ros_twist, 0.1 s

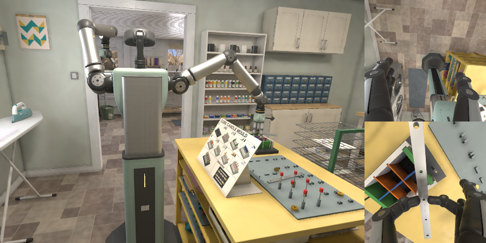R -5 -788 970, -1 -1 -100, -84 55 0, 12, tips 0 -18 129, 23 77 145, 0 12 129, -23 78 145. L 509 226 1362, 0 0 -100, 0 -100 0, 126, tips 0 76 145, 23 -74 147, 0 -74 147, -23 -74 147. Base. Camera -1271 61 1432, 94 -23 -26, -23 -97 3

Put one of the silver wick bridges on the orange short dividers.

right_twist: {linear: {x: 0.032, y: -0.036, z: 0.004}, angular: {x: -0.06, y: -0.03, z: -1.74}}
right_gripper: {position: 0.000}
right_thumb: {thumb_x: 0.000, thumb_y: 0.000, thumb_z: 0.000}
right_index: {index_x: 0.000, index_y: 0.000, index_z: 0.000}
right_middle: {middle_x: 0.000, middle_y: 0.000, middle_z: 0.000}
right_ring: {ring_x: 0.000, ring_y: 0.000, ring_z: 0.000}
left_twist: {linear: {x: 0.000, y: 0.000, z: 0.000}, angular: {x: 0.00, y: 0.00, z: 0.00}}
left_gripper: {position: 0.126}
left_thumb: {thumb_x: 0.000, thumb_y: 0.000, thumb_z: 0.000}
left_index: {index_x: 0.000, index_y: 0.000, index_z: 0.000}
left_middle: {middle_x: 0.000, middle_y: 0.000, middle_z: 0.000}
left_ring: {ring_x: 0.000, ring_y: 0.000, ring_z: 0.000}
cmd_vel: {linear: {x: 0.000, y: 0.000}, angular: {z: 0.00}}
